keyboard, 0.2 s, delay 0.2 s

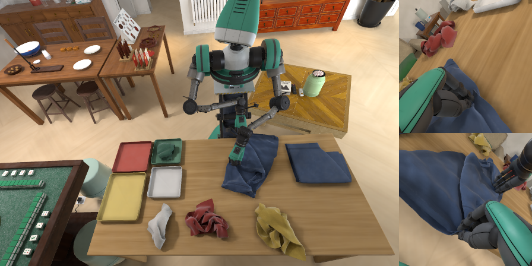R 197 1080 823, 0 100 0, -1 0 -100, 0, tips 16 44 125, 23 55 126, 3 50 125, -12 47 122, -27 49 109. L 109 1074 595, 0 100 0, 55 0 83, 0, tips 13 -43 124, 23 -49 125, 3 -51 126, -12 -47 122, -28 -49 109. Base. Camera 1108, -7 79 61, 100 9 0

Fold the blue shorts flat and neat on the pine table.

L> d6 r11 w2
